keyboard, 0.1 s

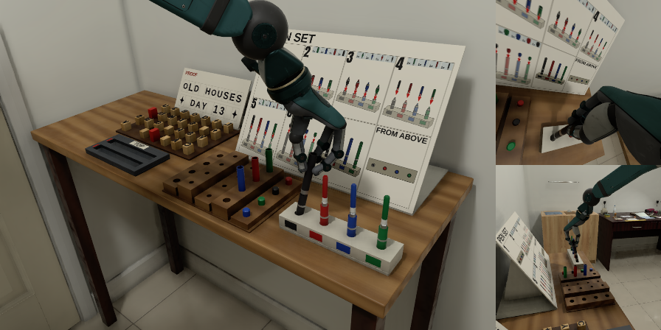R 80 338 598, -17 98 -3, 97 17 16, 2, tips 15 36 124, 24 51 125, 6 55 125. Camera 1257, -3 48 87, 100 7 0

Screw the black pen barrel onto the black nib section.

> a1 s4 i2 e3 x2
